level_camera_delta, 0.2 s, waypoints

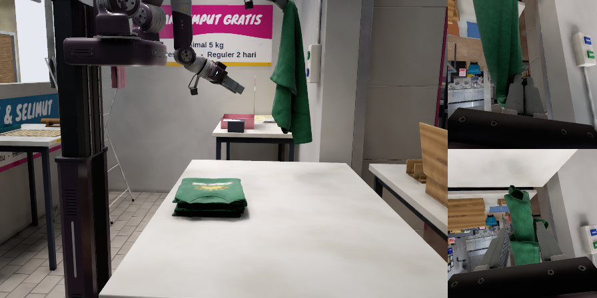R 49 61 1519, 82 51 27, -31 0 95, 45. L 232 -226 1596, 75 56 34, -25 -24 94, 7. Base. Camera 400, 0 18 98, 100 -1 0

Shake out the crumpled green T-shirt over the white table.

R500500500 L498500497500487500497 B500500500
